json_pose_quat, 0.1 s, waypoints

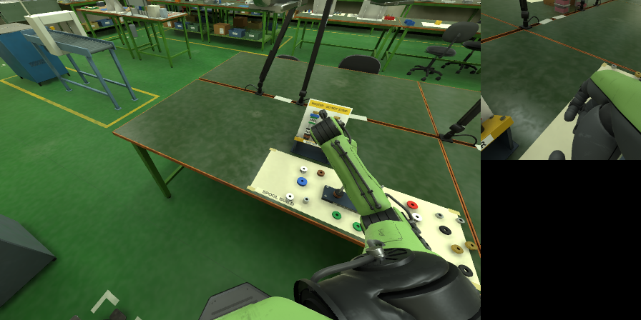R 468 -528 175, 39 -22 -90, -47 -88 1, 25, tips 16 19 106, 16 74 108, 6 44 74, -10 41 66. Base. Head -18 48. Camera 126 -25 663, 64 -21 -74, -31 -95 0
{"arm": {"position": [0.468, -0.528, 0.175], "rotation": [0.062, 0.944, -0.236, 0.220], "gripper": 0.025, "thumb": [0.016, 0.019, 0.106], "index": [0.016, 0.074, 0.108], "middle": [0.006, 0.044, 0.074], "ring": [-0.010, 0.041, 0.066]}, "base": [0.000, 0.000, 0.000], "head": [-0.316, 0.836]}

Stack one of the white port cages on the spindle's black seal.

{"arm": {"position": [0.467, -0.529, 0.175], "rotation": [0.066, 0.944, -0.236, 0.220], "middle": [0.006, 0.044, 0.073], "ring": [-0.010, 0.040, 0.066]}, "base": [0.000, 0.000, 0.104], "head": [-0.314, 0.834]}
